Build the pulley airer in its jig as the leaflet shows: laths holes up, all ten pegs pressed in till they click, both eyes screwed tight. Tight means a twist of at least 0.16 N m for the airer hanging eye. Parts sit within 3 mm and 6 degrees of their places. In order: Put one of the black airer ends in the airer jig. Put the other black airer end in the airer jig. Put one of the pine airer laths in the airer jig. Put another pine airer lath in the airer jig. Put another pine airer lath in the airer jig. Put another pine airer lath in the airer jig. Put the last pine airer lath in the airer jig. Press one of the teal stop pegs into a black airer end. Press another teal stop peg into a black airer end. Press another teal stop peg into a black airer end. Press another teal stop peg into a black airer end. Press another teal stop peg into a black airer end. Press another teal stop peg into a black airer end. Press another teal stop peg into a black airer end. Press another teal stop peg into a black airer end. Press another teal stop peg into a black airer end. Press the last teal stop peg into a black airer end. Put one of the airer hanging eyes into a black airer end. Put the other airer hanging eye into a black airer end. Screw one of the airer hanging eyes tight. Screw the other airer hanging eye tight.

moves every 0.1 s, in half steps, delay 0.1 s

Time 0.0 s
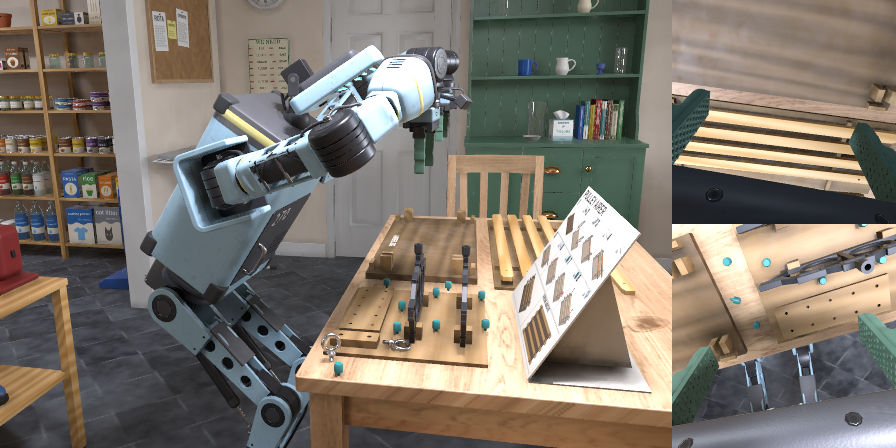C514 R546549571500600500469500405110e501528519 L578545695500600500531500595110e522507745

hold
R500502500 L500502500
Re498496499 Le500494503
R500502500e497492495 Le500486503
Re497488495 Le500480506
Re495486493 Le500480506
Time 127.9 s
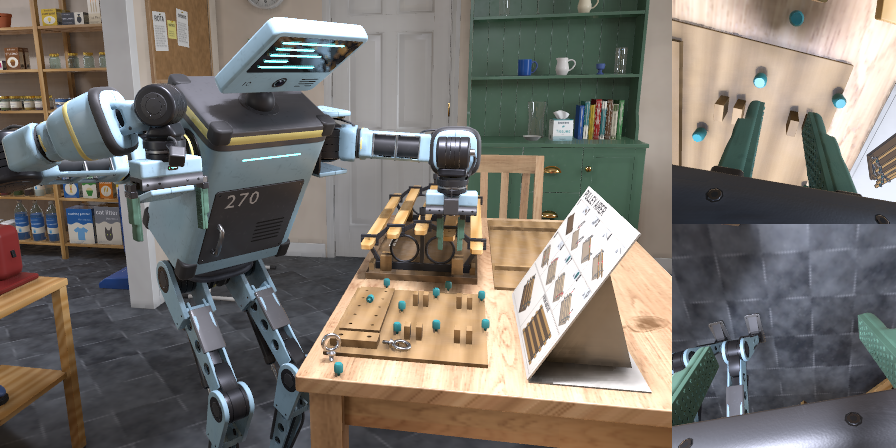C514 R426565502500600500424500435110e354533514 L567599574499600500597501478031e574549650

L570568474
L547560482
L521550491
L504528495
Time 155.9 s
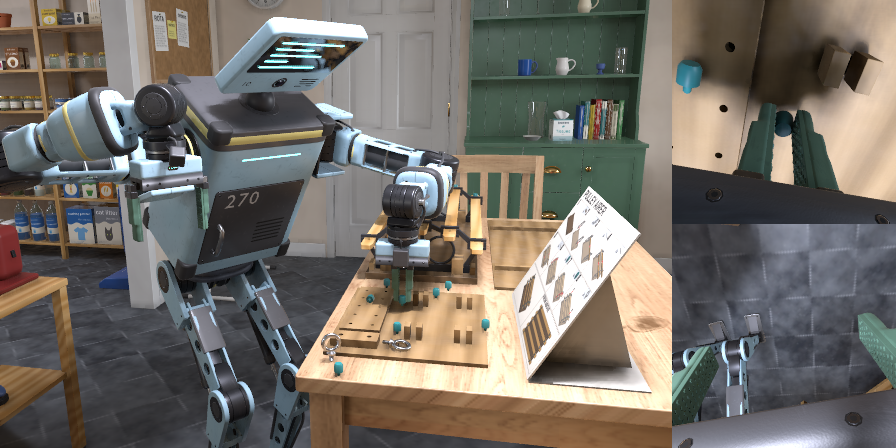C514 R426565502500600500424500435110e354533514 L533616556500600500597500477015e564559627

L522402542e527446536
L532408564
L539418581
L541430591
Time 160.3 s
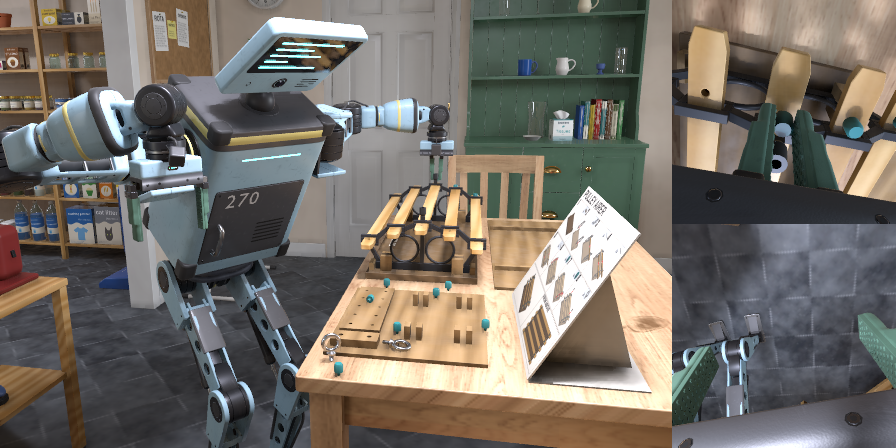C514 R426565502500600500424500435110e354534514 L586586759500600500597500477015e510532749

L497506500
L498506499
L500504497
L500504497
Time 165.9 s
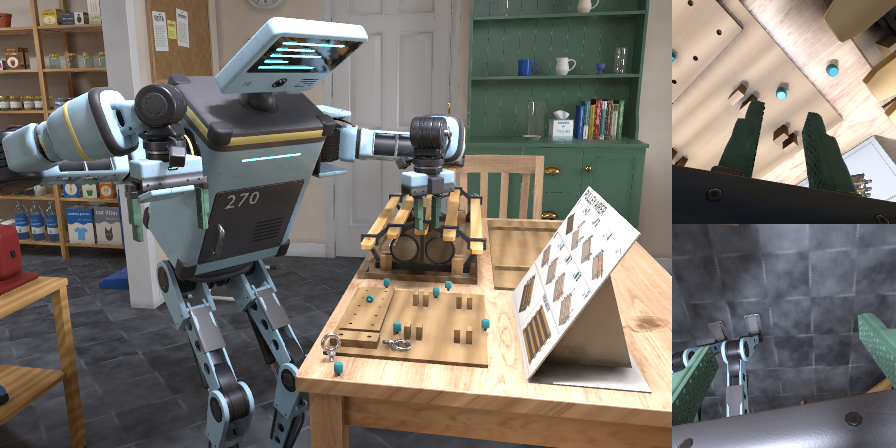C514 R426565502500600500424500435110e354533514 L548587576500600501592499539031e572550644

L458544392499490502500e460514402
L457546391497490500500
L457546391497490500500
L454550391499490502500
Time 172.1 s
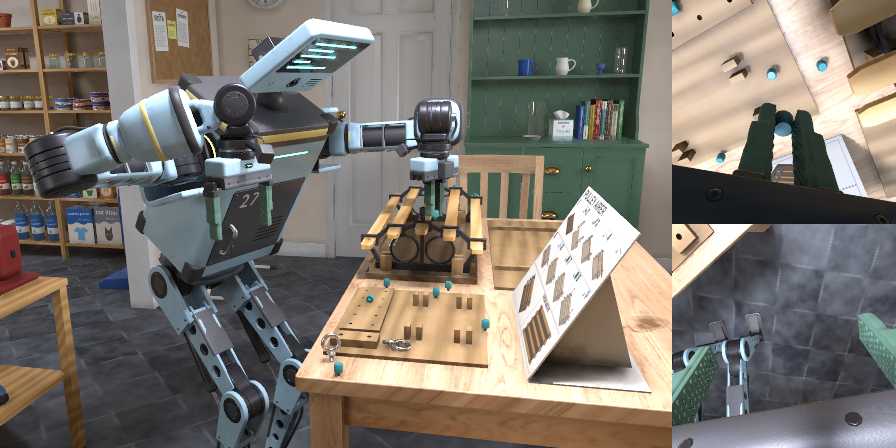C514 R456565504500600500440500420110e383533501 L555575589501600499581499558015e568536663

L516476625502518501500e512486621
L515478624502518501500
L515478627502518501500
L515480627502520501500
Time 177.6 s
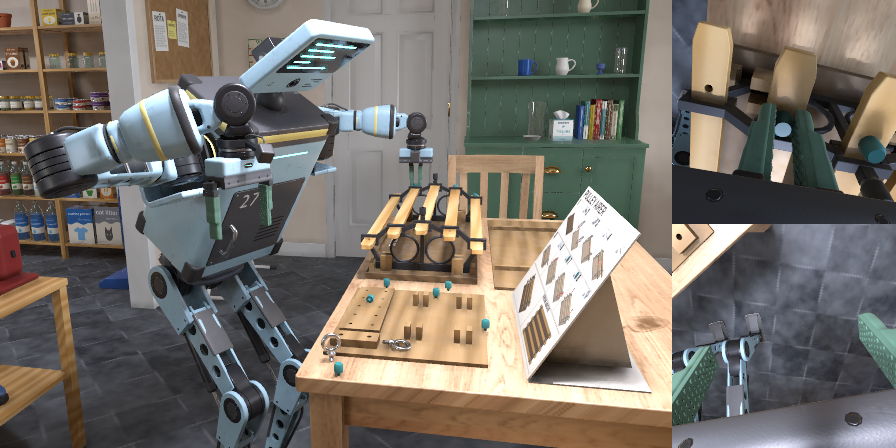C514 R456565504500600500440500420110e383534501 L569592762500600500597500478021e492534763

L500480500
L500462497e500498500
L499458480
L498466456500498500500
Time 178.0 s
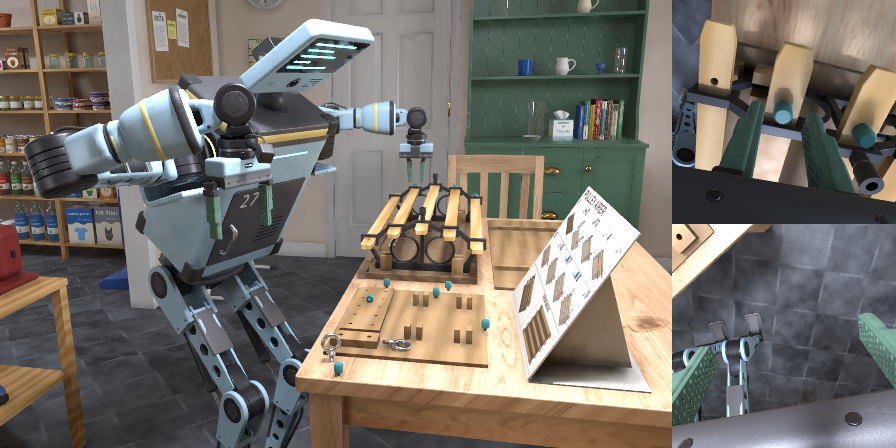C514 R456565504500600500440500420110e383534501 L569585761501600500597499478031e492534763

L499476422502494501500
L499484394500490500500
L498488377499488502500e525500498
L498492374499488502500e541504496
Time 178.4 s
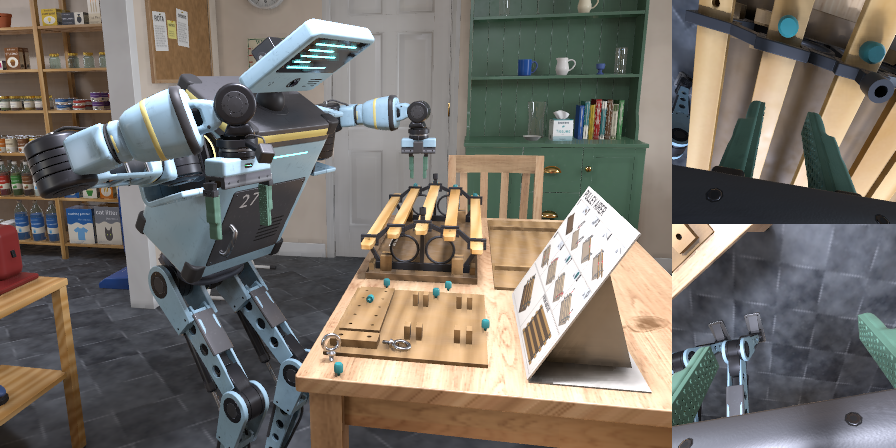C514 R456565504500600500440500420110e383534501 L569581740500600500599500484031e495532762

L498492371499486502500e551504493
L495492371499484502500e559502490
L494492373500484500500e568502485
L493492370498484499500e583512477
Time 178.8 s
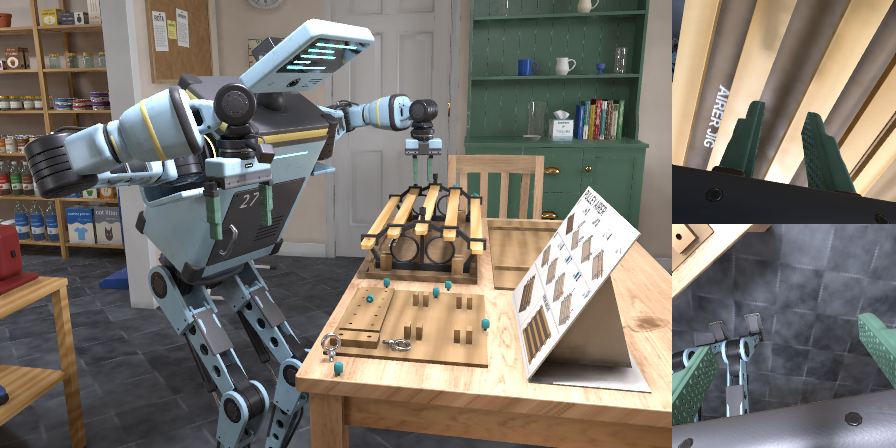C514 R456565504500600500440500420110e383534501 L568579711500600500600500496031e508532760

L494490373497482500500
L495490374499482502500
L494494373499482502500
L492494374500480500500
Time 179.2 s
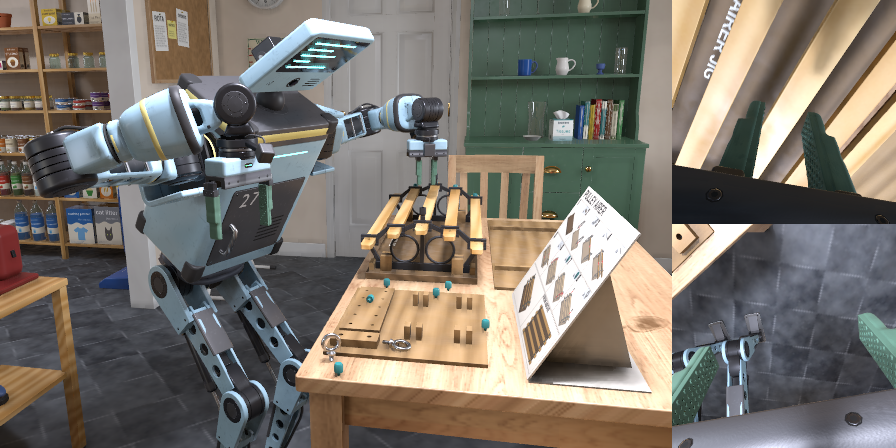C514 R456565504500600500440500420110e383533501 L566577683500600500600500509031e531536750

L491492376500480500500
L489492375497480500500
L489492375497480500500
L488492373500480500500e586518379
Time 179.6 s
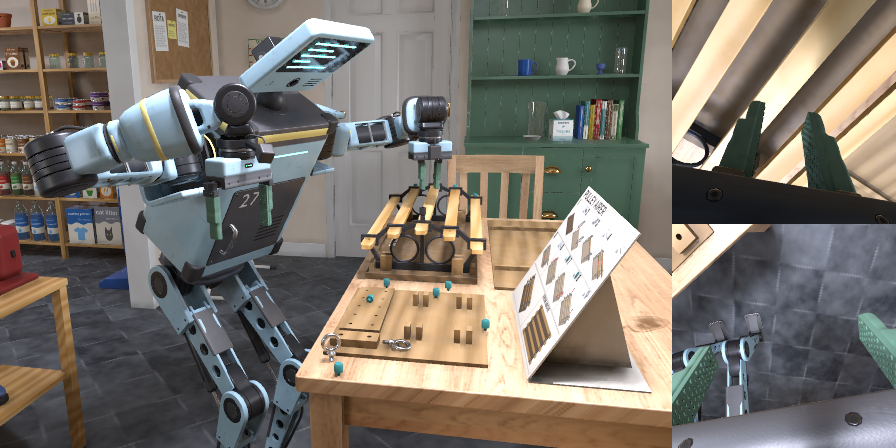C514 R456565504500600500440500420110e383533501 L564576656500600500597500524031e554544729

L486492372500482500500e573506373
L488492373500482500500e558490375
L486496372500482500500e544474379
L485500373498484499500e530462383
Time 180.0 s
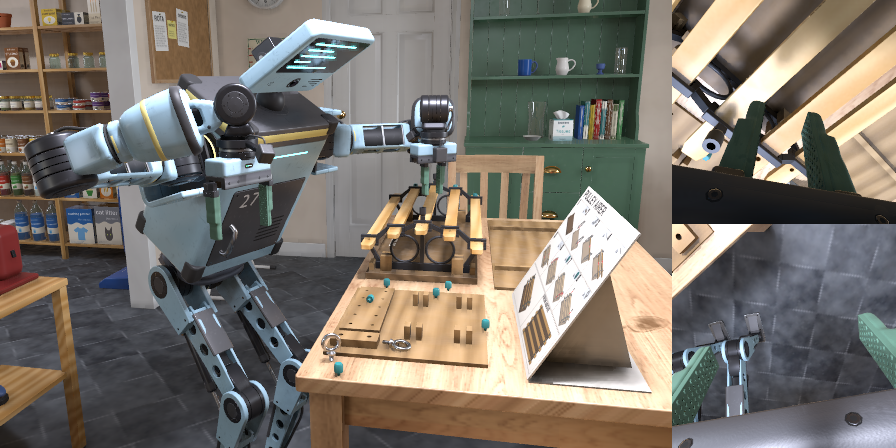C514 R456565504500600500440500420110e383534501 L561574628500600501593500537031e567542701

L484508375498484499500e518468384
L485516376497486500500e510488384
L487528383497488500500e502504388
L488540395497488500500e496516404
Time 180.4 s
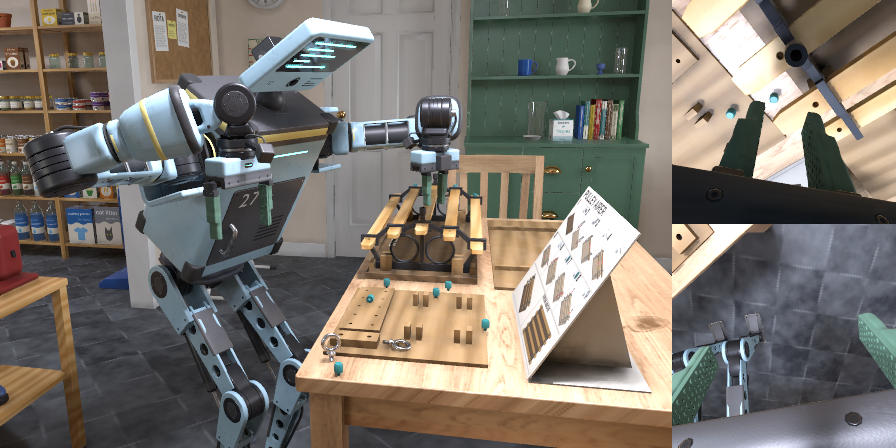C514 R456565504500600500440500420110e383534501 L558578601500600501588500547031e570538675

L489548406497490500500e491520416
L491562416500492500500
L493578428
L494592442497498500500
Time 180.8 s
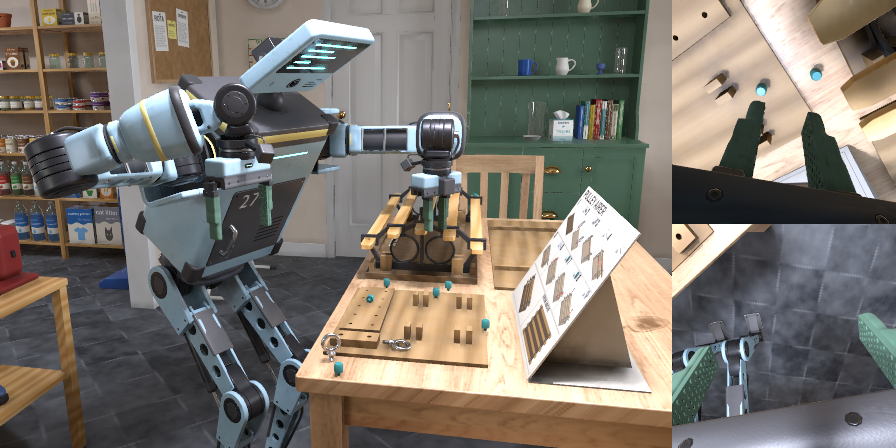C514 R456565504500600500440500420110e383534501 L555591582500600501585499552031e567544657

L497600461
L500600476
L501582490
L500558497
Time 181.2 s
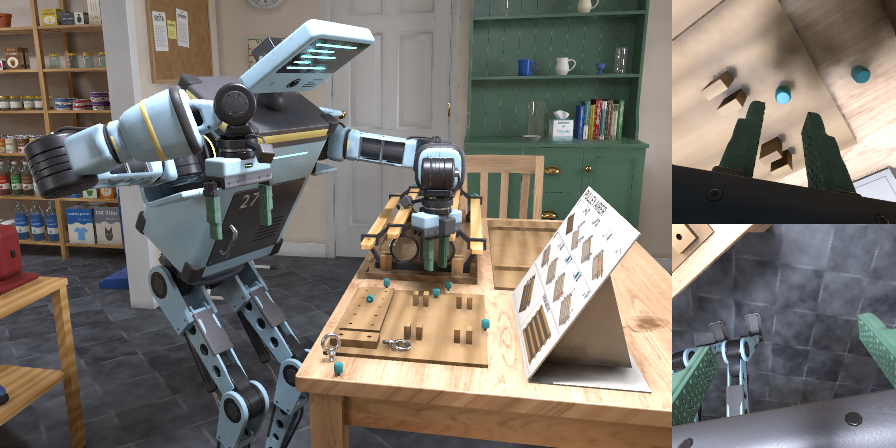C514 R456565504500600500440500420110e383534501 L554611575500600500585500553031e564555652

L500530500
hold
L502502501
hold
L502502501
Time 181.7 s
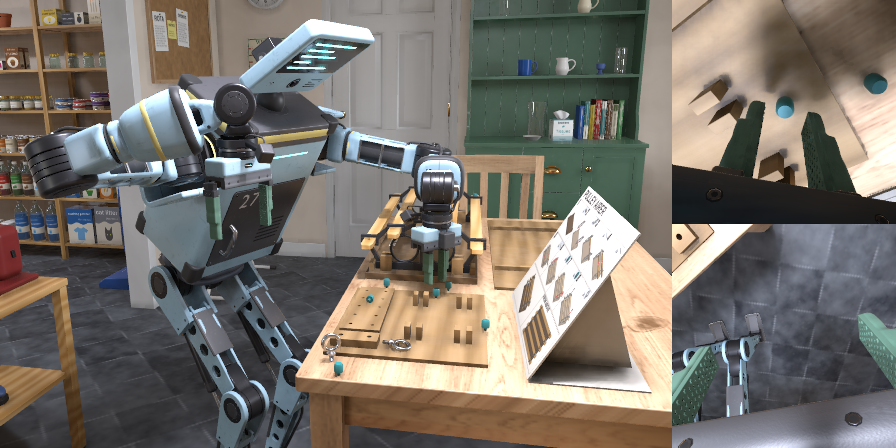C514 R456565504500600500440500420110e383534501 L554615575500600500585500553031e564557652

L502512501
L500524500
L500530500
L500528500
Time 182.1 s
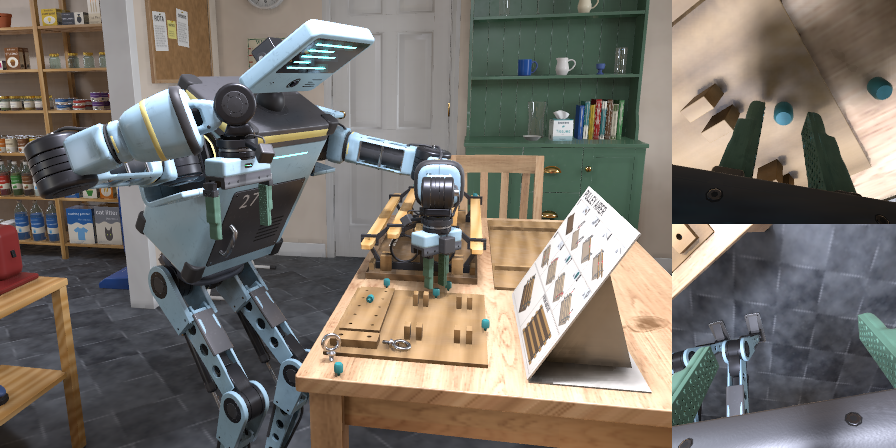C514 R456565504500600500440500420110e383534501 L555619576500600500585500553031e563559652

L500518500
hold
hold
L500500500500500500469
hold
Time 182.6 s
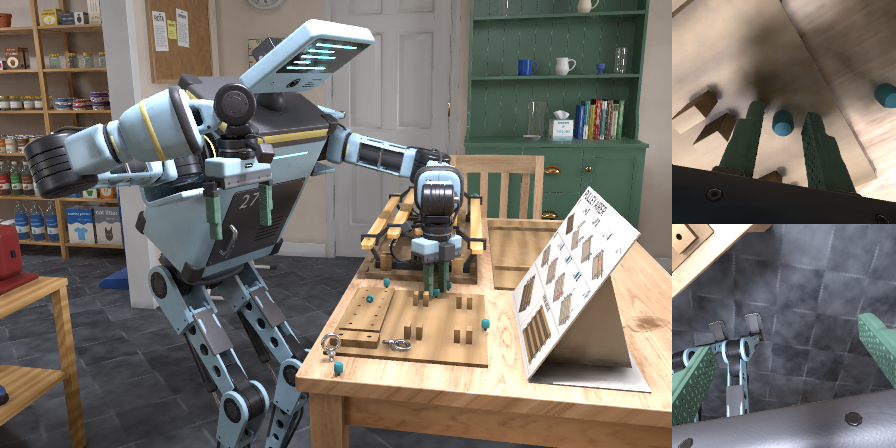C514 R456565504500600500440500420110e383534501 L555621576500600500585500553031e563560652

hold
hold
hold
hold
L500480500
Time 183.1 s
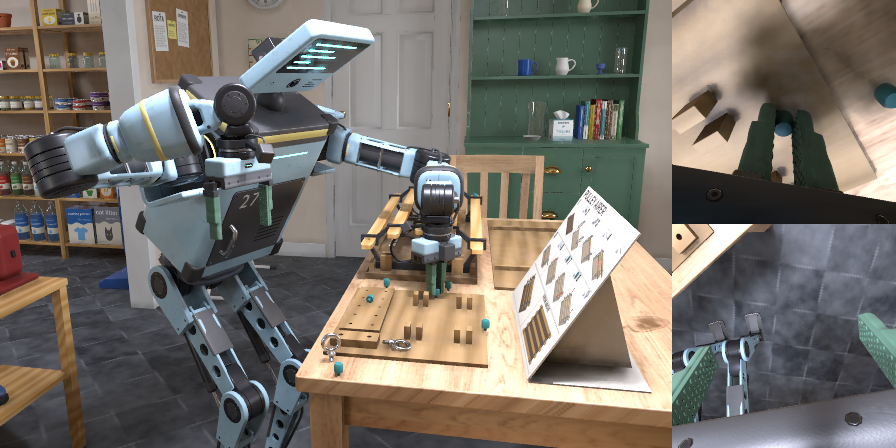C514 R456565504500600500440500420110e383534501 L555621576500600500585500553015e563560652

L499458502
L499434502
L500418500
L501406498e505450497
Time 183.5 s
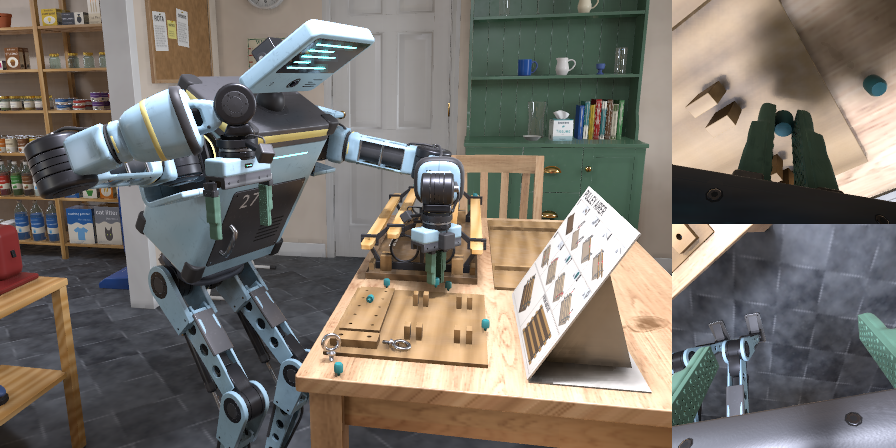C514 R456565504500600500440500420110e383534501 L554613576500600499585500553015e564557653

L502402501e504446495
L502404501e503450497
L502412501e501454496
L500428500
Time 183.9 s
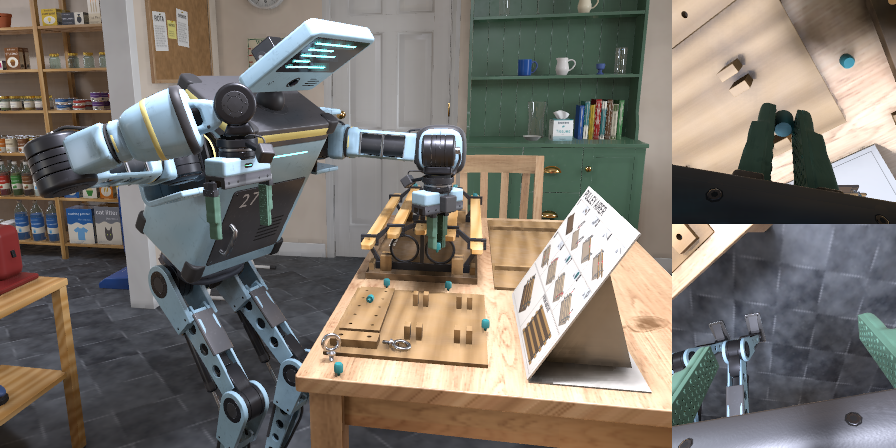C514 R456565504500600500440500420110e383534501 L555589576500600499585500553015e565543652

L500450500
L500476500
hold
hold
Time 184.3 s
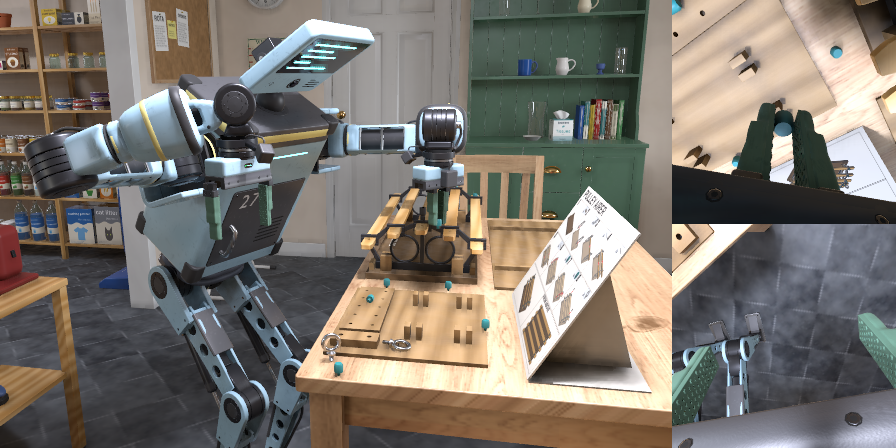C514 R456565504500600500440500420110e383534501 L555580576500600500585500553015e565540651

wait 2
B500501504
B499502515
B499505531
B498507545
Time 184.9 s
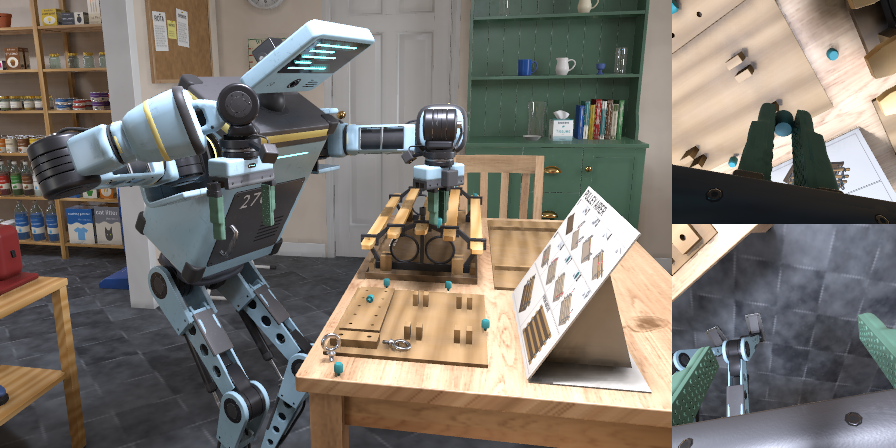C514 R461565506500600500442500418110e390534500 L557580580500600500583500555015e565540658

L502500501 B498509557
B497511564
B497511569
B497511567
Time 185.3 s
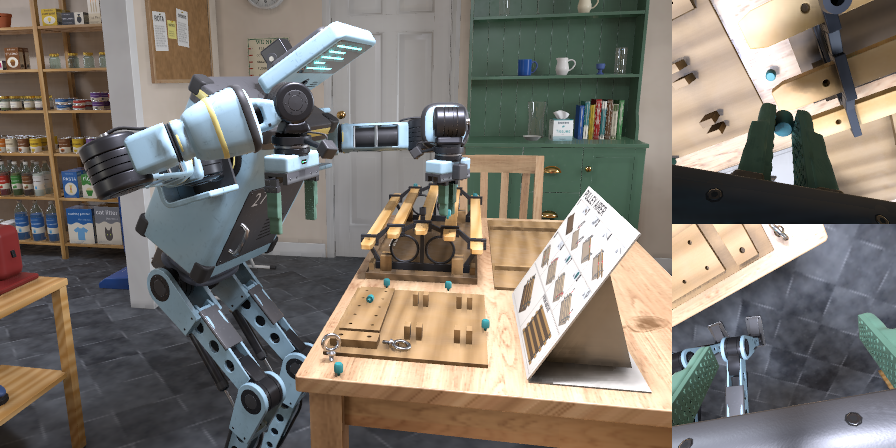C514 R486565517500600500458500409110e419534498 L567580607500600500572500569015e560540687

B497510562
B498508552
B498506539
B499504525
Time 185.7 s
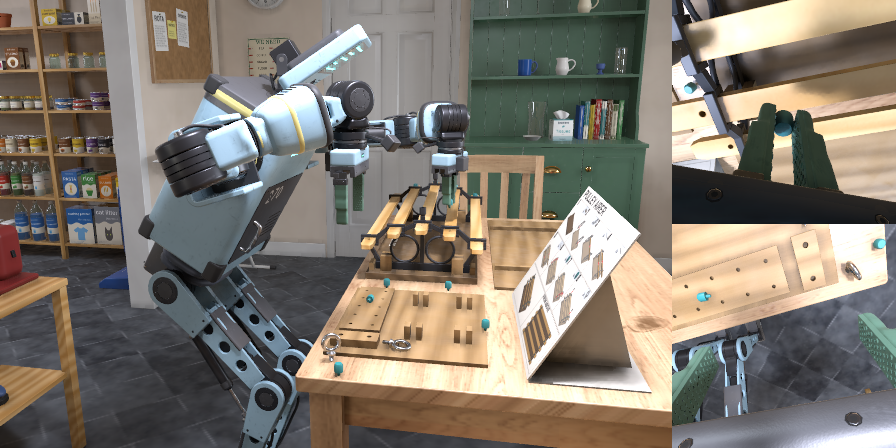C514 R509565532500600500474500403110e444534501 L573580636500600499559500581015e552540711

hold
hold
L500498497 B500500500
L499482502
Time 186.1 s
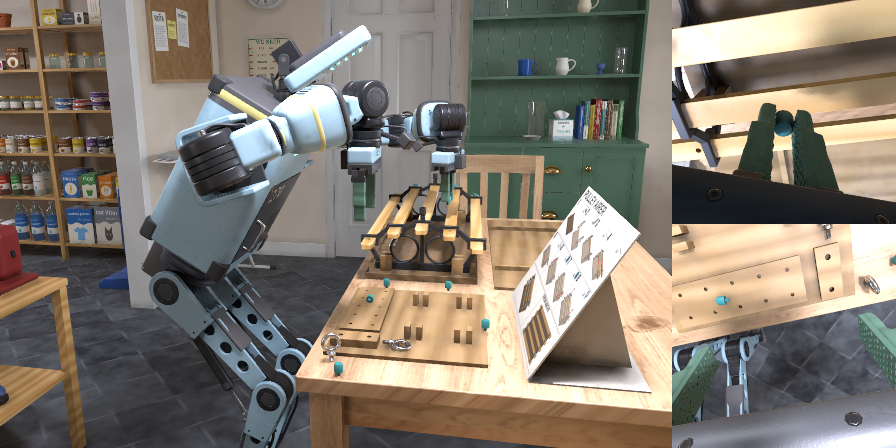C514 R512565535500600500477500403110e447534502 L573580640500600500556500583015e552540713

L499468510
L497470531500504500500e496480529
L491480556500510500500e490470560
L486494586500516500500e483482591
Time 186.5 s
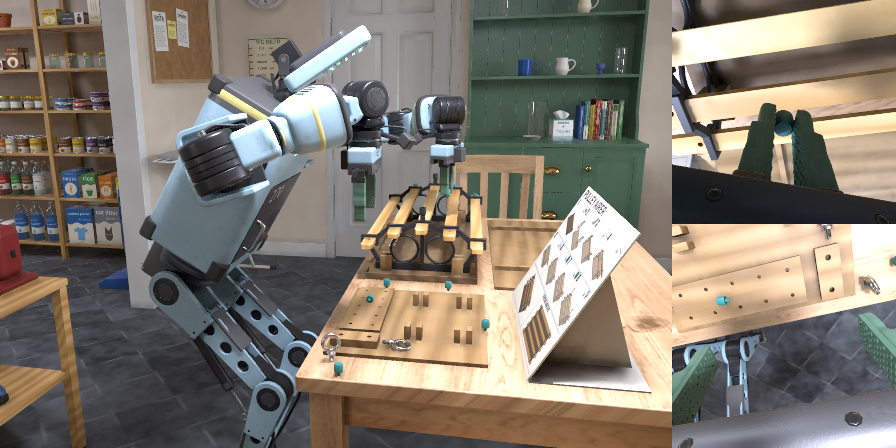C514 R512565535500600500477500403110e447534502 L572575643500600500557500582015e551537716

L483508612500524500500
L481516626500530503500
L481514626502534501500
L481514626502538501500
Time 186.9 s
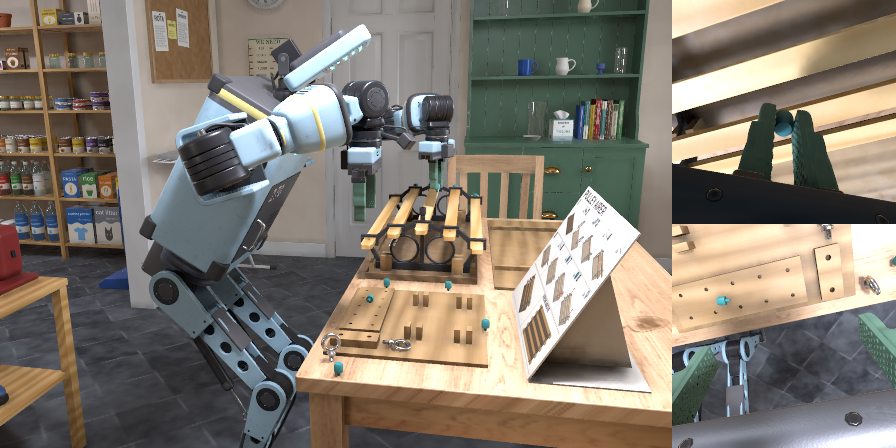C514 R512565535500600500477500403110e447534502 L569576666500600499570500571015e545537738

L478516626502540501500
L479516625502542501500e427508600
L481516626502542501500e418506595
L481514626500542500500e411504584
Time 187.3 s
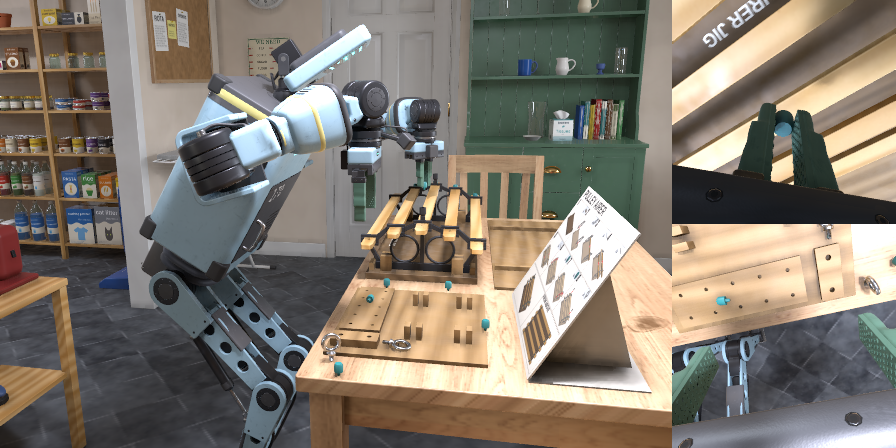C514 R512565535500600500477500403110e447534502 L565579694500600499588500547015e531540762

L481514626500544500500
L481516626501544498500
L480518628503542500500
L479516625502538501500
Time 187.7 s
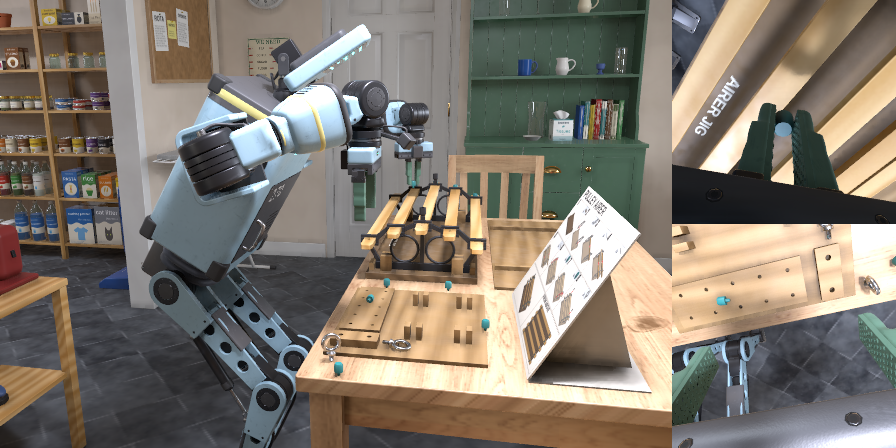C514 R512565535500600500477500403110e447534502 L560583725500600499599500512015e505541783

L479516625500536500500
L479516625501534498500
L479518616501528498500
L484526595502520501500
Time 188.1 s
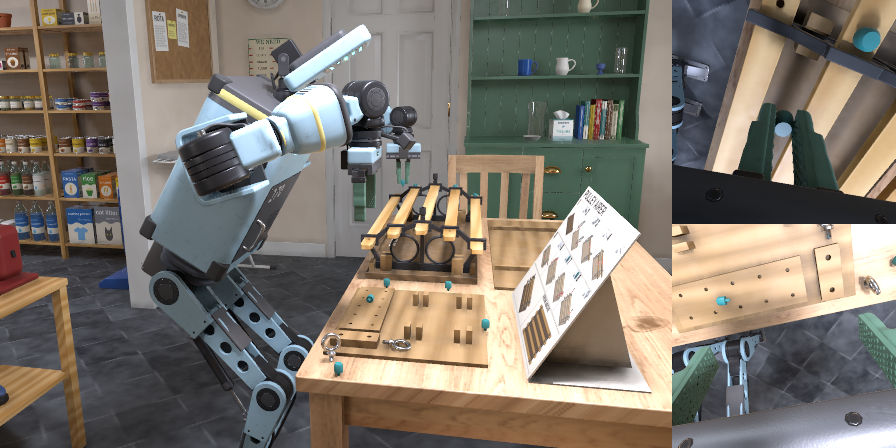C514 R512565535500600500477500403110e447534502 L555587753500600500599500486015e485540789

L491534566500514500500
L496540536
L498536511e493508502
L499522502
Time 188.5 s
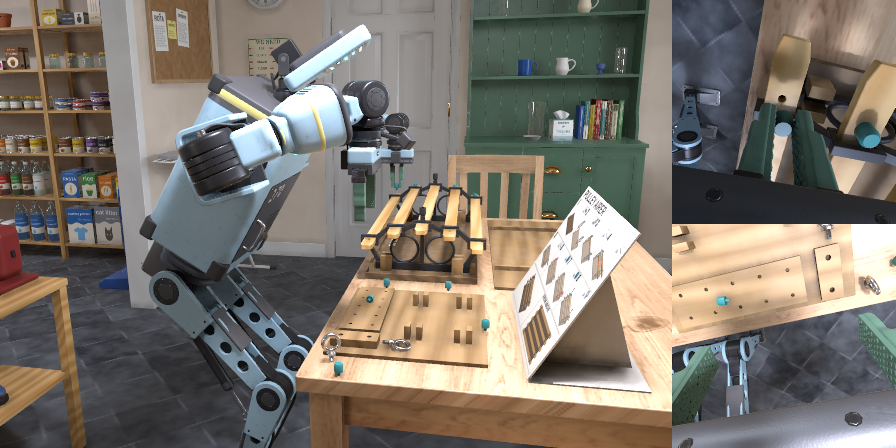C514 R512565535500600500477500403110e447534502 L553594765500600499597500477015e480539790

L501506498
hold
L500500500
hold
L499504504
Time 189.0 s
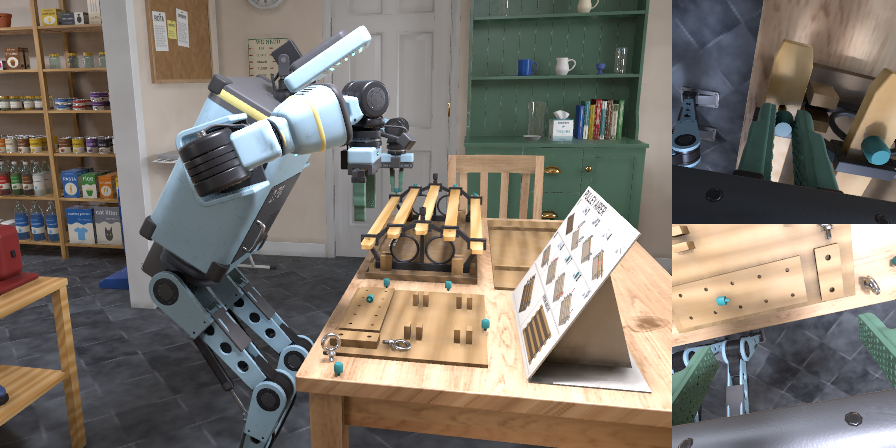C514 R512565535500600500477500403110e447534502 L553596765500600499597500478015e480540790

L498506506
L499506504
L500506500
L500506497
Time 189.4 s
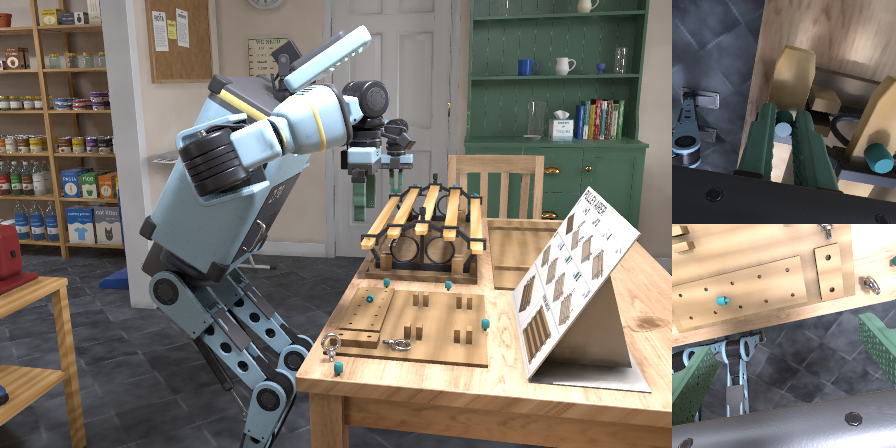C514 R512565535500600500477500403110e447534502 L553598766500600499597500478015e479540790

L500504497
L501508498
L500512500
L500518500
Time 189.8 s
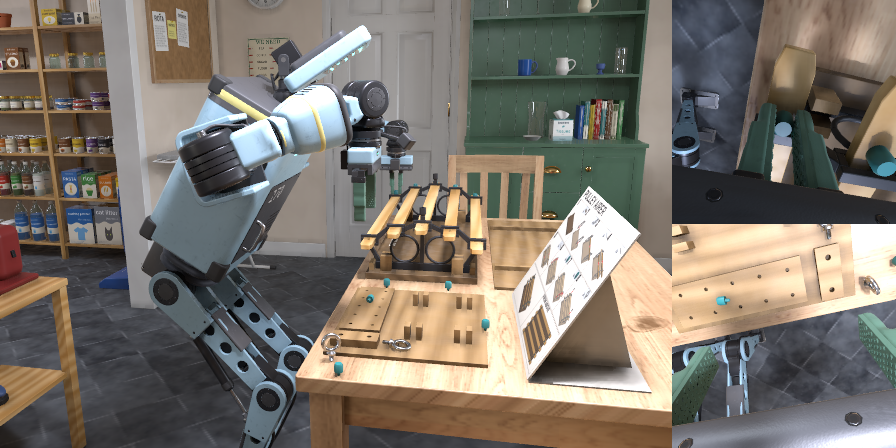C514 R512565535500600500477500403110e447534502 L553599766500600500597500478015e480540790

L500524500
L500520500
hold
hold
L500508500
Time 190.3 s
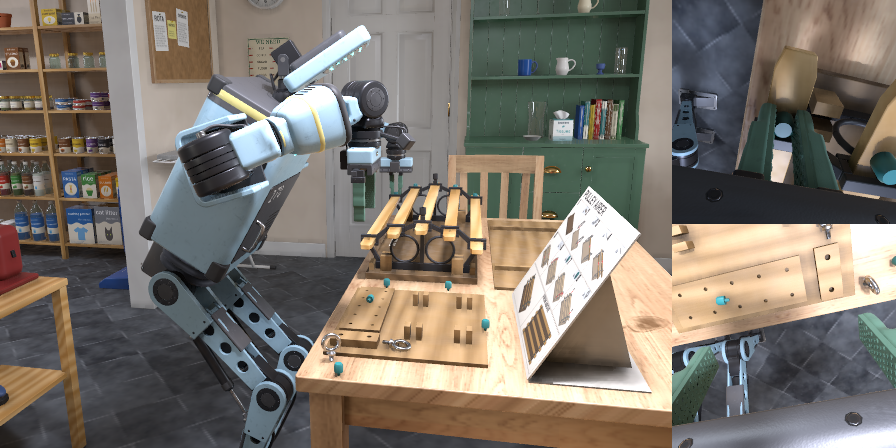C514 R512565535500600500477500403110e447534502 L553600766501600500597499478015e480540790

L500500500
L500496500
L500494500
hold
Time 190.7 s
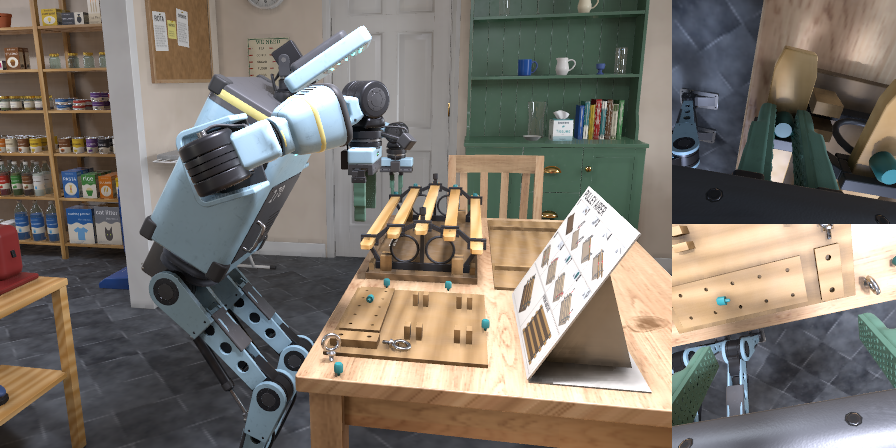C514 R512565535500600500477500403110e447534502 L553600766500600500597500478015e480540790

hold
hold
R502490501500500500460 L500502500
R506484500500500500460 L500506500500502500514
R524500497500504500460 L500504500500502500511
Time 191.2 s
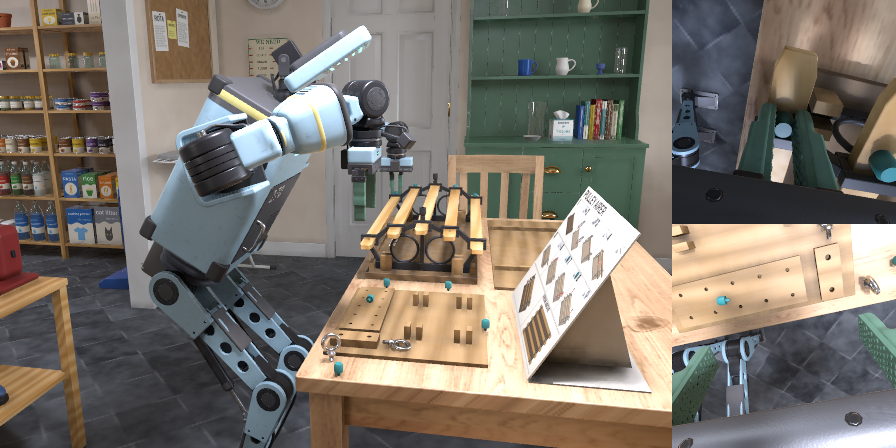C514 R512564535500600500477500403110e447534502 L553600766500600500597500478015e480540790

R545526494500508500500 L501498498
R564546490500512500500 L501480498
R580556487500518500500 L500460500
R588560486500522500460 L500436500
